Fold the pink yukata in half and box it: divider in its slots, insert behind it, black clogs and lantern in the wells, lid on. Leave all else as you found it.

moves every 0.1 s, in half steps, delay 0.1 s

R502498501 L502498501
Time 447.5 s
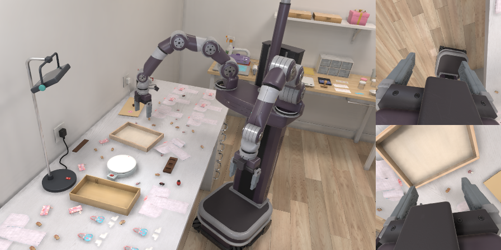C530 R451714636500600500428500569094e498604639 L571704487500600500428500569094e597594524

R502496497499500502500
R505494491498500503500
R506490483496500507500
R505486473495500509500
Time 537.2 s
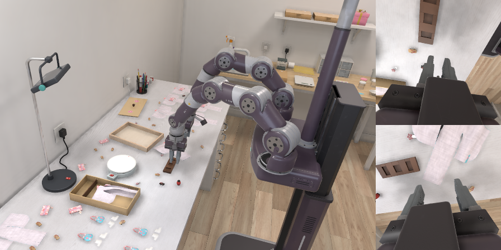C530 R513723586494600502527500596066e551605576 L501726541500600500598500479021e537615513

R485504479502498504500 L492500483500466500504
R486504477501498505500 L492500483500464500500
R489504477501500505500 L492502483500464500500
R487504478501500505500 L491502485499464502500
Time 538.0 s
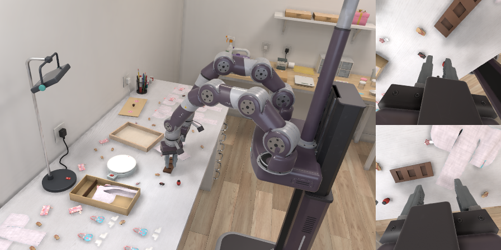C530 R507725578487599503526500596066e549608570 L496727534500600500595500532025e533617509

R487504478501498505500 L489500484500464500495
R487504478501500505500 L490500482500464500500
R489504477 L492500483500466500496
R489504479501500505500 L493502484500466500500
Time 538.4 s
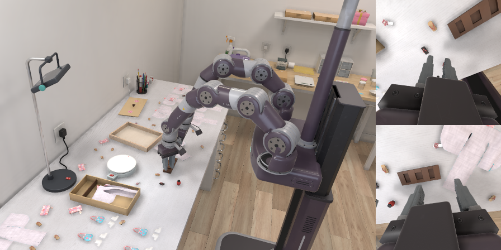C530 R503727573483599504526500597066e548610567 L494727531500600500583500556023e532617507

R488502481 L492502486500466500500
R488502481501500505500 L492502486499468502500
R488502481 L492500486499470502500
R488502481500500504500 L492500486502470501504
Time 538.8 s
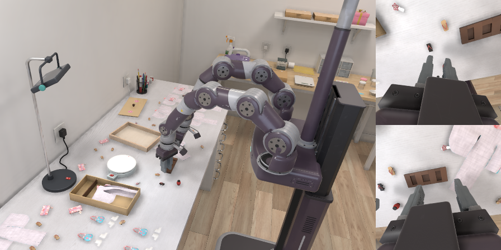C530 R500728569480598505526500597066e547611563 L491728528500600500566500575024e531618505

R490502482500500504500 L493500489502472501500
R492502483502498504500 L493502489500474500497
R492502486502498504500 L495500490500476500500
R492502486 L495500490500478500500
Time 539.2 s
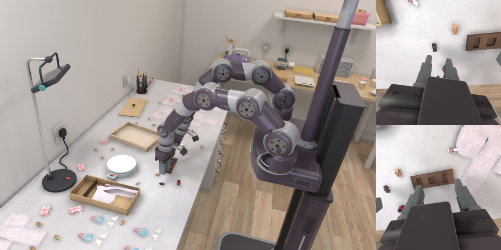C530 R498729565478597506525500597066e547613561 L490729526500600500549500587025e529618504

R493502489501500503500 L495500492500480500500
R495500490 L495500492500482500500
R496500491501500503500 L497498493500484500500
R498500492 L499498495500488500500
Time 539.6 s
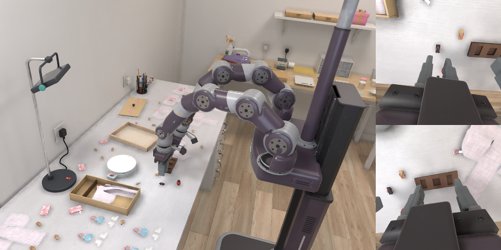C530 R496729563476597507525500597066e547614559 L488729524500600500535500594025e528619502

R497500493 L500500496500490500500
L500500496
R499498497499500502500 L499498497499496502500
R501498498 L501498498
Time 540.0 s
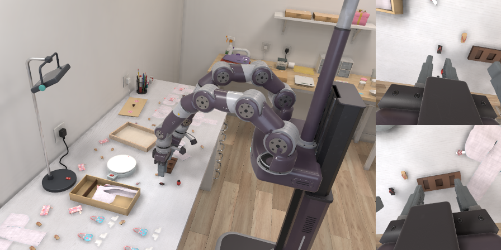C530 R495730561476597507525500597066e547615558 L487729523500600500528500596025e528619502

hold
hold
hold
R503502499 L502502501
R503506499 L502506501
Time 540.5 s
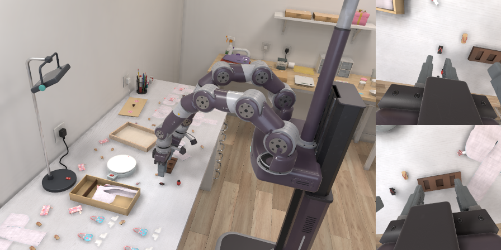C530 R495730561475597506525500597066e547615558 L487729523500600500527500596025e528619502

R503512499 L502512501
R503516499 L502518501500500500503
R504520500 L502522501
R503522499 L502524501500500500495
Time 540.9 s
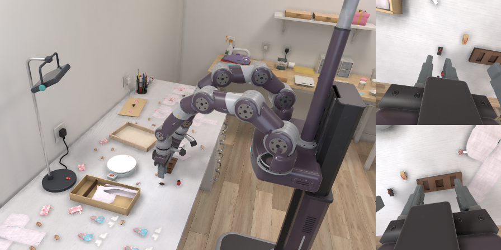C530 R495732561475597506525500597066e546617558 L487732523500600499527501596025e528622502

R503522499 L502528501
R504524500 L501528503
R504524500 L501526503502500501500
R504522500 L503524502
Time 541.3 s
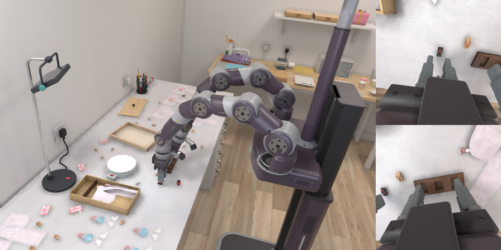C530 R495738561475597506525500597066e545622558 L487738523500600499527501596023e527627503

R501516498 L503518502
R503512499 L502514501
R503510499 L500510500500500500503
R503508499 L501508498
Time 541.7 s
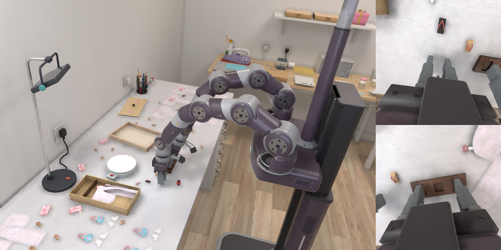C530 R495742561475597506525500597066e545626558 L487743524500600500527500596023e526631503

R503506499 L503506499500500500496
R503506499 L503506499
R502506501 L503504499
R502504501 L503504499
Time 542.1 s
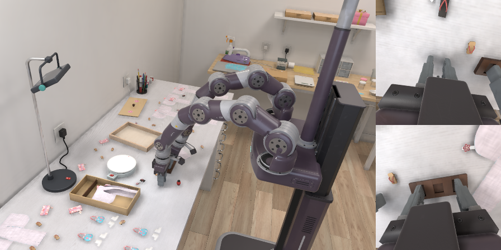C530 R495744561475597506525500597066e545628558 L487745524500600500527500596023e526633503

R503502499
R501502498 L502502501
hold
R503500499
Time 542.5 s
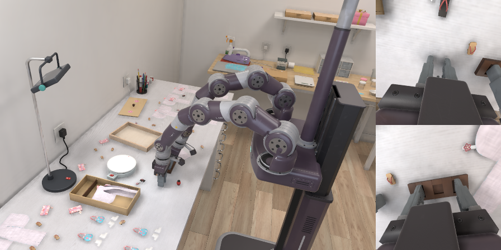C530 R495745561475597506525500597066e545629558 L487746524500600500527500596023e526634504

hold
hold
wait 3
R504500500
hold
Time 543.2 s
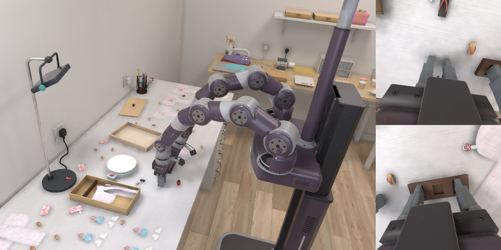C530 R495745561475597506525500597066e545629558 L487746524500600500527500596023e526634504

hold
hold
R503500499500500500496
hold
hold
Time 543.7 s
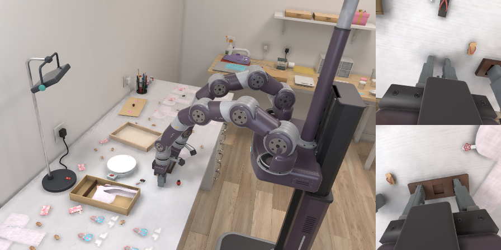C530 R496745561475597506525500597062e545629558 L487746524500600500527500596023e526634504

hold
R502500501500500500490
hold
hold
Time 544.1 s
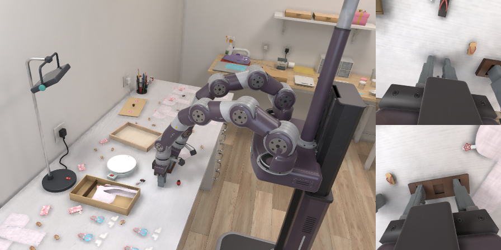C530 R496745561475597506525500597060e545629558 L488746524500600500527500596023e526634504

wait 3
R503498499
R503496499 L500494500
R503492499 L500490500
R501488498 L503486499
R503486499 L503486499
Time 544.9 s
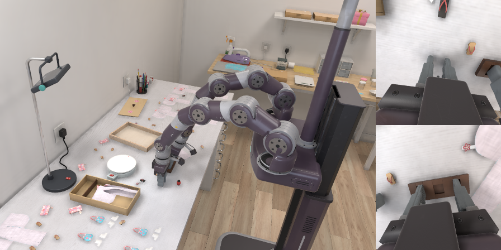C530 R496745561475597506525500597060e545628558 L487745524500600500527500596023e526634504

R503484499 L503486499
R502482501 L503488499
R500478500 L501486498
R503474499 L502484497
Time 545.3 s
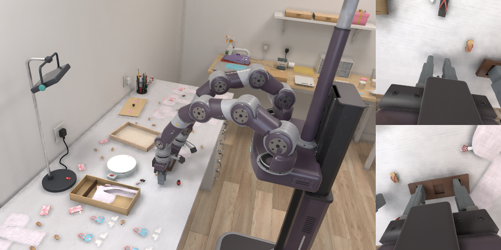C530 R496741561475597506525500597060e545626558 L487743524500600500527500596023e526631503

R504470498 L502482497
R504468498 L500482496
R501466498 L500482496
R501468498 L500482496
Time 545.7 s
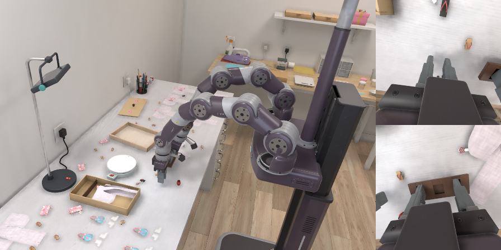C530 R496735561475597506525500597060e546620558 L487739523500600500527500596023e526628503

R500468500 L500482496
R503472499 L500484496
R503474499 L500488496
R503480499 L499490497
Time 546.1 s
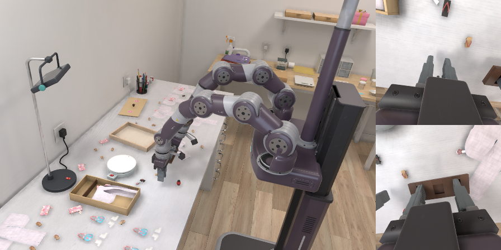C530 R496729561475597506525500597060e547615558 L487736522500600500527500596023e527625502

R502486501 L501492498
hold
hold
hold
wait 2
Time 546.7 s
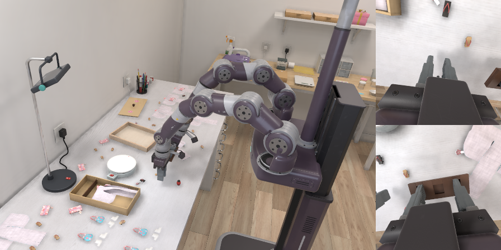C530 R496727561475597506525500597060e548612558 L487735522500600500527500596023e527624502

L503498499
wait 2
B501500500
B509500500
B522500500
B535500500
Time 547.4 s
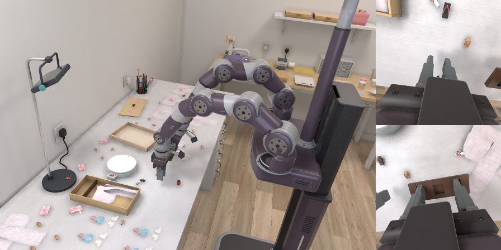C530 R494726562474596507525500597060e546612558 L485734522500600500527500596023e525624502

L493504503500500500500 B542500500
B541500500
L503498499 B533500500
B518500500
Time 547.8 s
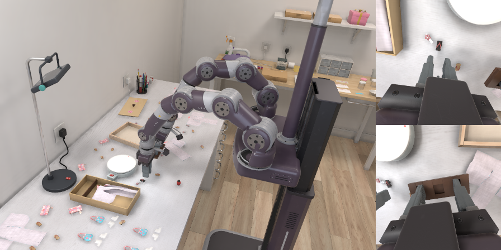C530 R476728567476597506525500597060e531613563 L467736527500600500527500596023e510624507

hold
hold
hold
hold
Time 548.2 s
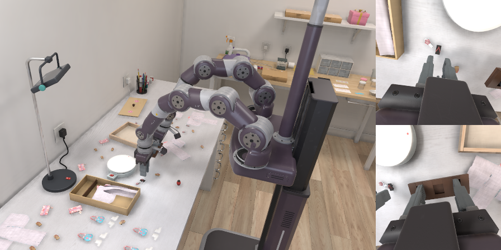C530 R475726567475597507525500597060e527612564 L467734528499600500527500596023e506623508

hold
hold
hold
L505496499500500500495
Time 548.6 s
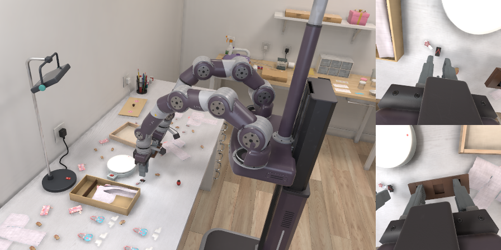C530 R474727567475597506525500597060e526612564 L465735528500600500527500596023e505624508

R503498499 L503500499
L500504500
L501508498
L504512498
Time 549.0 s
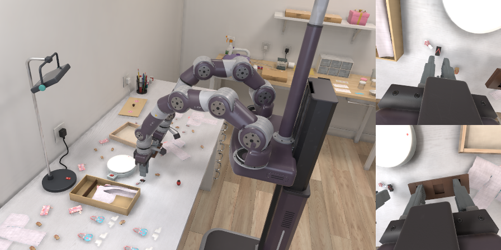C530 R474727567475597506525500597060e527613564 L466736528500600500527500596018e505625508

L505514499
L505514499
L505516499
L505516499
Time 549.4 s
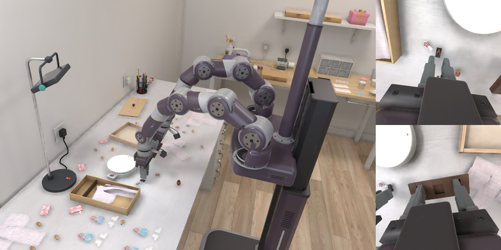C530 R474727567475597506525500597060e527612564 L466739527500600500527500596018e505627508

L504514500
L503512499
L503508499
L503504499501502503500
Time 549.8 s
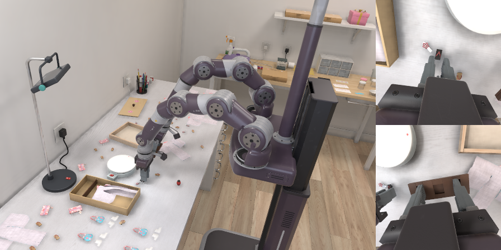C530 R474727567475597506525500597060e527612564 L467743527500600500527500596018e505630508

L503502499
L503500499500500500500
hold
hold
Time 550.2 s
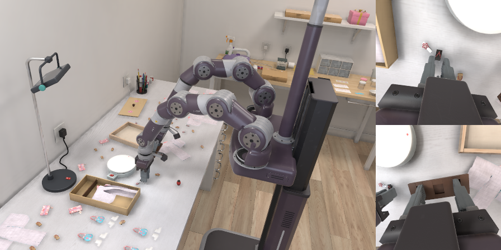C530 R474727567475597506525500597060e527612564 L467744527500600500527500596018e505630508

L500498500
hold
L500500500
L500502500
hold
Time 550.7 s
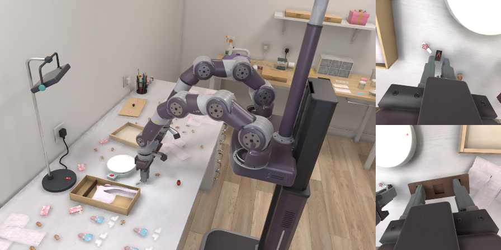C530 R474727567475597506525500597060e527612564 L467744527500600500527500596018e505631508

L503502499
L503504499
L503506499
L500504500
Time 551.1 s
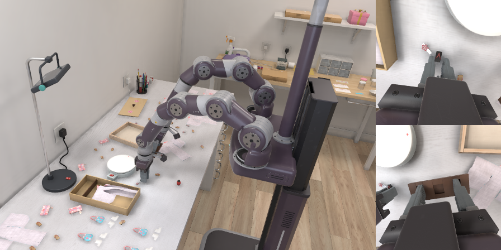C530 R474727567475597506525500597060e527612564 L467745527500600500527500596018e505632508

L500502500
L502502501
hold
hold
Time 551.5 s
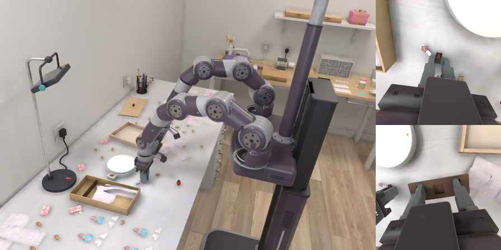C530 R474727567475597506525500597060e527612564 L467746527500600500527500596018e505633508

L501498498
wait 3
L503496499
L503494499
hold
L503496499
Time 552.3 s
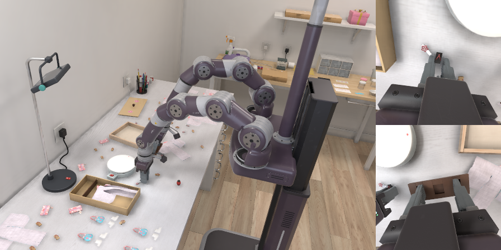C530 R474727567475597506525500597060e527612564 L467746527500600500527500596018e505633508

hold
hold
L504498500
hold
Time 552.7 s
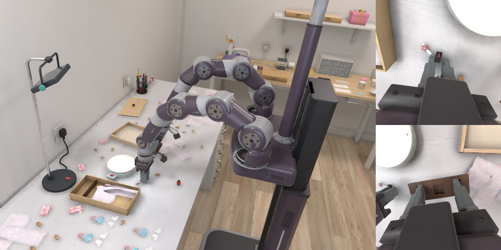C530 R474727567475597506525500597060e527612564 L467745527500600500527500596018e505632508

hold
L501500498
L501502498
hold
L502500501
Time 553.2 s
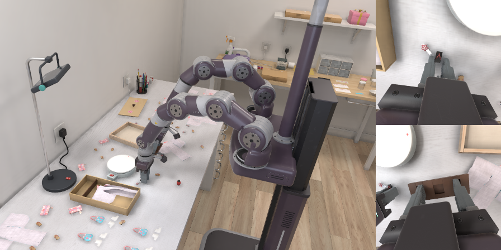C530 R474727567475597506525500597060e527612564 L467746527500600500527500596018e505633508

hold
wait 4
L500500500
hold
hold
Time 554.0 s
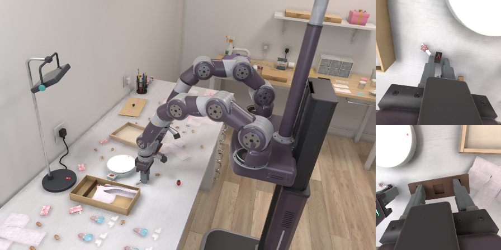C530 R474727567475597506525500597060e527612564 L467746528500600500527500596018e505633508

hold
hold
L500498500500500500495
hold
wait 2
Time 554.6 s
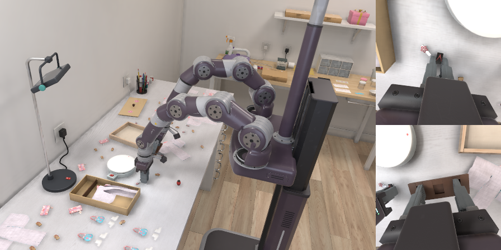C530 R474727567475597506525500597060e527612564 L467746528500600500527500596013e504633508

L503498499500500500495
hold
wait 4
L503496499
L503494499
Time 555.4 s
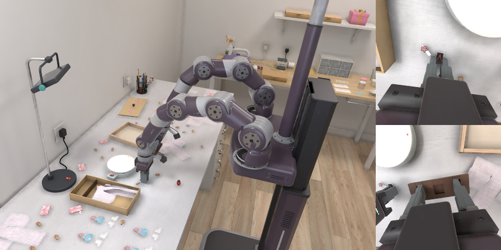C530 R474727567475597506525500597060e527612564 L467746528500600500527500596011e504633508

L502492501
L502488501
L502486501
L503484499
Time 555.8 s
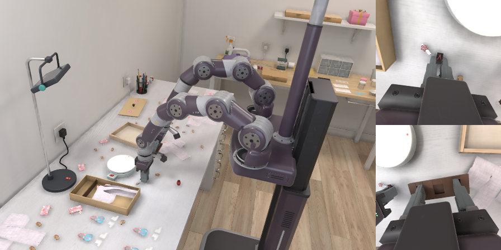C530 R474727567475597506525500597060e527612564 L467745528500600500527500596011e505632508

L504482498
L502480497
L500476493
L499472490
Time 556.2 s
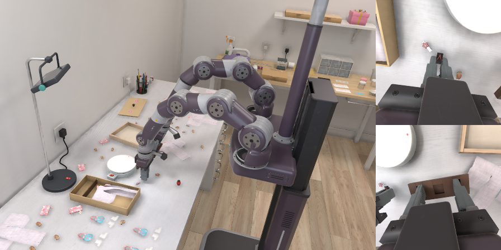C530 R474727567475597506525500597060e527612564 L467741528500600500527500596011e505629508

L497466489
L498464487
L498464485
L497462486
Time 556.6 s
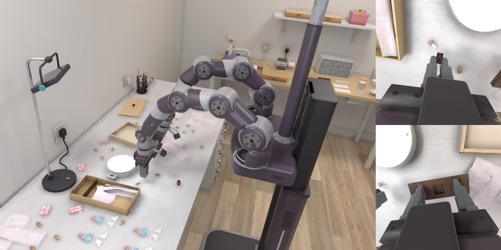C530 R474727567475597506525500597060e527612564 L466735525500600500527500596011e505623506

L497464486
L497468486
L498472487
L499474490
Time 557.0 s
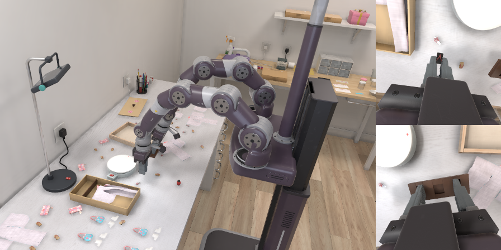C530 R474727567475597506525500597060e527612564 L465728522500600500527500596011e506617504

L502482492
L500488496
hold
hold
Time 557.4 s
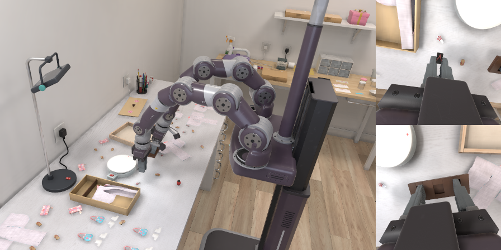C530 R474727567475597506525500597060e527612564 L465724520500600500527500596011e507613502

hold
B503501502
B510503506
B521507513
